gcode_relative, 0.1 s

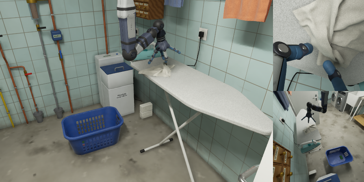R 298 -4 989, 28 0 -96, 41 90 12, 30, tips 0 -23 147, 114 0 130, 0 23 147, -114 0 129. Base. Camera -684 -971 1466, 53 71 -47, 79 -61 -2

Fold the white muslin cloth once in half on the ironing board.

G91 G1 X-14.8 Y-15.8 Z-8.9 A-0.5 B1.0 C-1.3 S30.6
